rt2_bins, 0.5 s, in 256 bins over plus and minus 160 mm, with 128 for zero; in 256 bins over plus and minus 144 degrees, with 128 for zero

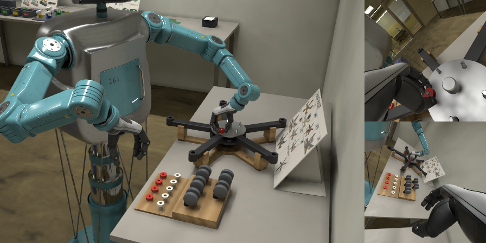R 473 -345 369, 0 0 -100, 26 97 0, 46, tips 15 16 125, 23 77 125, 6 77 126. L 339 363 109, 0 0 -100, 95 30 0, 17, tips 18 -27 124, 24 -60 125, 5 -58 124. Base. Camera 1116 -998 941, -52 72 -46, 80 59 2

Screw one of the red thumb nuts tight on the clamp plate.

0 128 128 128 128 128 128 133 128 128 128 128 128 128 128 128 128 128 129 128 128 128 115 250 128 131 130 129 126 129 128 128 128 128 128 128
